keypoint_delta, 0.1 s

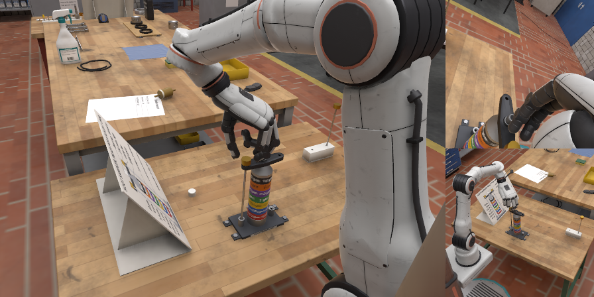R 74 459 690, 0 100 -1, 100 0 0, 33, tips 21 39 177, 34 94 178, 9 94 178, -14 57 94, -30 56 84. Base. Camera 725, 2 55 84, 100 -3 0

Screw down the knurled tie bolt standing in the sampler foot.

R499499499506499492496499508t500500500i500499500m500500500r500500500l501500499
